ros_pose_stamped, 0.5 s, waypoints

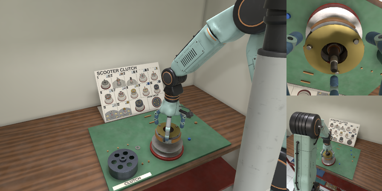R 375 83 131, 1 1 -100, 13 99 1, 115, tips 0 -66 147, 57 33 147, -57 33 147. Base. Camera -172 471 654, 79 -38 -48, -42 -91 1
pose: {position: {x: 0.3750, y: 0.0830, z: 0.1314}, orientation: {x: 0.065, y: 0.998, z: 0.003, w: 0.003}}
gripper: {position: 0.1155}
thumb: {thumb_x: 0.0000, thumb_y: -0.0658, thumb_z: 0.1466}
index: {index_x: 0.0568, index_y: 0.0331, index_z: 0.1466}
middle: {middle_x: -0.0570, middle_y: 0.0327, middle_z: 0.1466}
base: {forward: 0.0000, left: 0.0000, turn_left: 0.000}

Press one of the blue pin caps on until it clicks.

pose: {position: {x: 0.3753, y: 0.0400, z: 0.1738}, orientation: {x: 0.065, y: 0.998, z: 0.003, w: 0.004}}
gripper: {position: 0.0925}
thumb: {thumb_x: 0.0000, thumb_y: -0.0538, thumb_z: 0.1466}
index: {index_x: 0.0465, index_y: 0.0269, index_z: 0.1466}
middle: {middle_x: -0.0460, middle_y: 0.0267, middle_z: 0.1465}
base: {forward: -0.0001, left: 0.0001, turn_left: 0.000}
